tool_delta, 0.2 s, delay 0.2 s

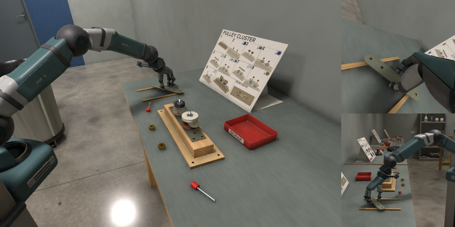R -53 480 1082, 0 100 0, 63 0 78, 29, tips 15 24 124, 21 67 126, 4 68 125. Base. Camera 505, -3 51 86, 100 7 0

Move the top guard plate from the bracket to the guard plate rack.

R500499504500500500485t502521494i500486496m500494498 B500500500
